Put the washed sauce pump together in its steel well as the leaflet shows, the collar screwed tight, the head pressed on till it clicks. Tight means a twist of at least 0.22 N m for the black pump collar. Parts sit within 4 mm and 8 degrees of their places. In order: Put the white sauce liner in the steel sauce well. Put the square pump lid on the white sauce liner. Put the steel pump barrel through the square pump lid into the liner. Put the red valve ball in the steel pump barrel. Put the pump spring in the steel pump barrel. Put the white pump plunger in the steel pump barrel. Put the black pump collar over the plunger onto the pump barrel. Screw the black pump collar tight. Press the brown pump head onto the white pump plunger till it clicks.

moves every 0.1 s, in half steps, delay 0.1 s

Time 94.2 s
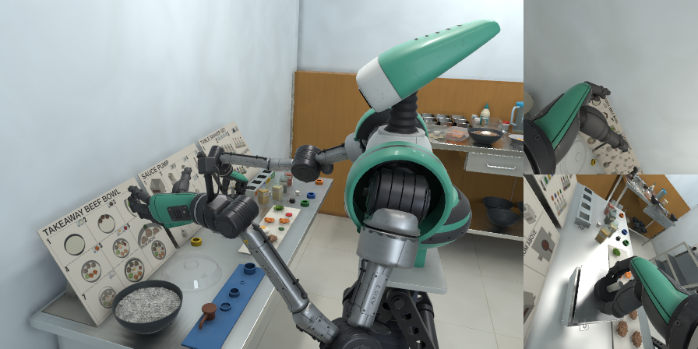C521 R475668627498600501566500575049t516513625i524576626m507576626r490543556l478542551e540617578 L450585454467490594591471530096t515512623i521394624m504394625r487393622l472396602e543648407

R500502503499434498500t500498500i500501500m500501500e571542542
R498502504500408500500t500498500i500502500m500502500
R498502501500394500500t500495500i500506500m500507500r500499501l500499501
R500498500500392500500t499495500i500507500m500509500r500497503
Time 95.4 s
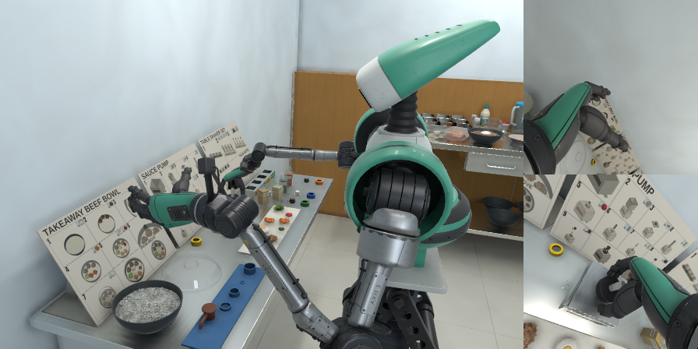C521 R474669626501600499404501528062t515508625i524584626m507585626r490540564l478539559e580617602 L450585454467490594591471530096t515512623i521394624m504394625r487393622l472396602e543648407

R500498503498406501500
R498498501498402501500r500500501
R499498498498406501500
R497498497498422501500
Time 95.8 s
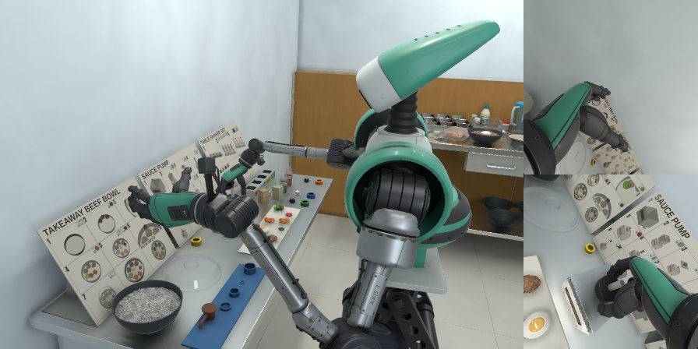C521 R474669626501600499411500454061t515508625i524584626m507585626r490540566l478539560e565615600 L450585454467491594591471530096t515512623i521394624m504394625r487393622l472396602e543648406

R499498496500446500500
R500498497500474500500
hold
hold
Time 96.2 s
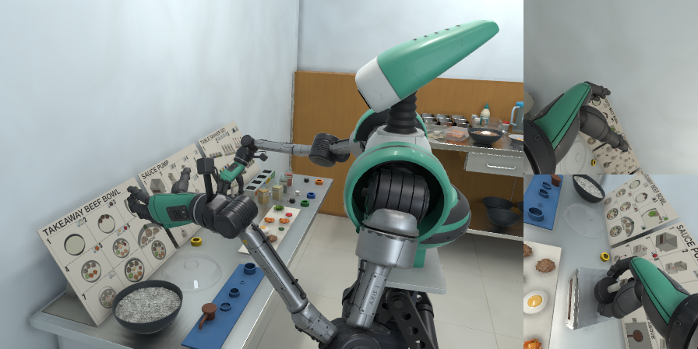C521 R474669626501600498425499434061t515508625i524584626m507585626r490540566l479539560e555611597 L450585454467490594591471530096t515512623i521394624m504394625r487393622l472396602e543648406

hold
hold
R500498500500502500500t500501500i500499500m500498500
R500498500500508500500t500507500i500494500m500492500
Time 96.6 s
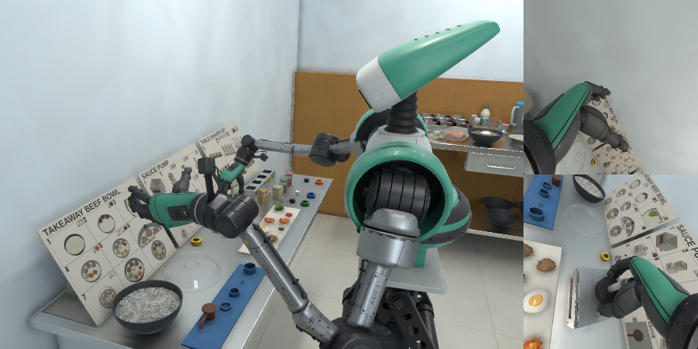C521 R474669626501600498425500434061t515508625i524584626m507585626r490540566l479539560e556611597 L450585454467490594591471530096t515512623i521394624m504394625r487393622l472396602e543648406

R500500500500522500500t500506500m500496500
R501502502502538499500t500505500i499498500m500497499
R503502503502564499500t501510499i499497499m499497498r500500498l500500498
R501500502500586500500t502516498i499495499m499494498r500500497l501500497
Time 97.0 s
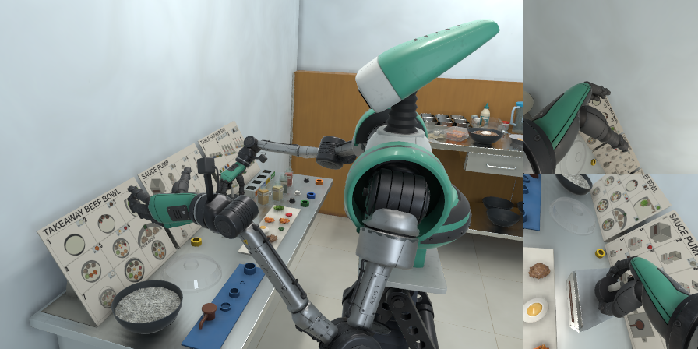C521 R474669626502600499413501451051t514513625i524580626m507579625r490540566l478539559e562614599 L450585454467490594591471529096t515512623i521394624m504394625r487393622l472396602e543648406

R500500497500598503500t502515498i500495499m500494499e583524513
R498498494500600503500t502517497i500491499m500491499r500500497l501501497e556544488
R497498497500604503500i499490499m500491499r500500497e526562466
R499500498501608502500m500490498l500500498
